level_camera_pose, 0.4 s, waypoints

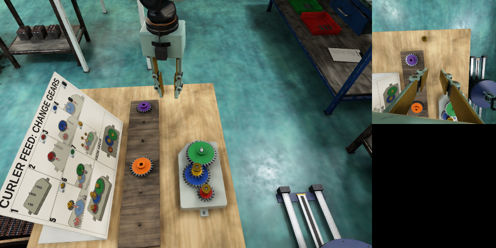R -64 578 611, 1 100 -1, 99 -1 -11, 42. Base. Camera 719, 0 78 62, 100 1 0
R484644403501600499599499489042 B500500500

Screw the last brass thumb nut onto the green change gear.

R474645430500600500594500535042
